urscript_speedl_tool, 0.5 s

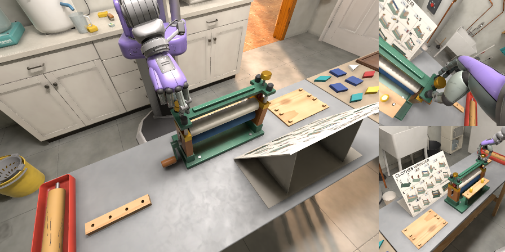R -52 315 349, -1 100 0, 48 1 -88, 47, tips 15 17 122, 24 78 123, 7 78 123, -8 31 78, -18 32 70. Base. Camera 586, -6 76 65, 100 7 0

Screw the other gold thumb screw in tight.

speedl(in_tool([-0.001, 0.000, 0.000, -0.01, 0.00, -1.18]), a=5)
rq_move(128)
set_thumb([0.000, 0.000, 0.000])
set_index([0.000, 0.000, 0.000])
set_middle([0.000, 0.000, 0.000])
set_ring([0.000, 0.000, 0.000])
set_little([0.000, 0.000, 0.000])
set_base([0.000, 0.000, 0.000])
